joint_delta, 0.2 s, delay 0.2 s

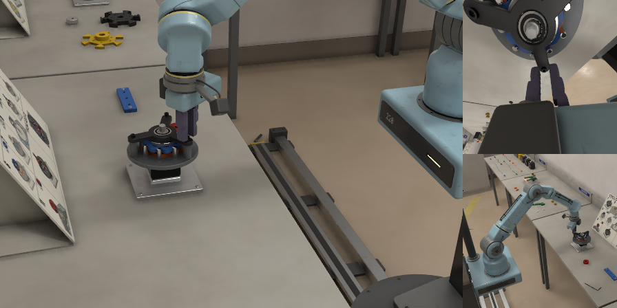R joints -12 47 -8 84 -8 58 39, 648 72 118, 0 0 -100, -80 -60 0, 14. Torso joints 530. Base. Camera 921 1213 743, -26 -83 -49, -96 29 2

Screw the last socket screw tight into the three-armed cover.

R560495604507405491235500 B500500500
